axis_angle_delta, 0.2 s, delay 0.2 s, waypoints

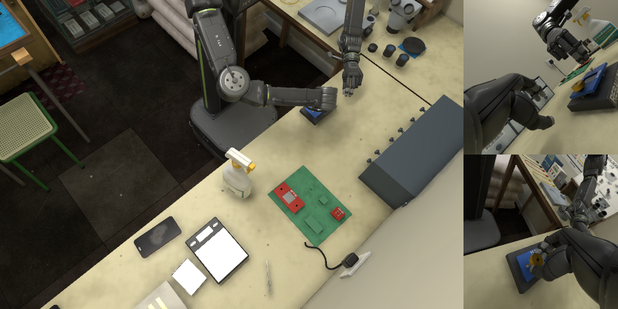R 479 -28 895, 0 0 -100, -50 87 0, 18, tips 13 24 104, 20 55 105, 5 53 105, -9 36 47, -18 35 43. L 516 116 878, 49 -51 -71, -49 51 -71, 38, tips 13 -14 105, 20 -65 105, 5 -64 105, -8 -34 55, -18 -33 50. Base. Camera 783 -713 1903, -32 29 -90, 67 75 0

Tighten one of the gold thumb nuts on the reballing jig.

right position: -0.1 0.0 0.1; rotation: -0.06 -0.61 -0.79 0.1; gripper: 0.2; thumb: 0.1 1.0 -0.3; index: -0.1 -0.9 -0.2; middle: 0.0 -0.6 -0.2; ring: 0.1 -0.1 0.0; little: 0.1 -0.1 0.1
left position: 0.0 0.0 0.0; gripper: 3.8; thumb: 0.1 0.0 0.0; index: -0.1 0.0 0.0; ring: 0.0 0.0 0.0; little: 0.0 0.0 -0.1
base: 0.0 0.0 0.0
